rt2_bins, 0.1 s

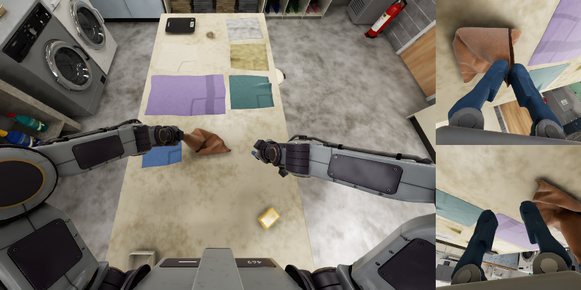R 405 -157 999, 41 11 -91, -74 62 -26, 26. L 471 157 983, 44 -19 -88, 90 1 44, 1. Base. Head 0 69. Camera 216 0 1530, 36 0 -93, 0 -100 0

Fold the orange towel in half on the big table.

0 130 132 126 128 128 128 163 122 135 122 126 126 126 255 128 128 128 128 128
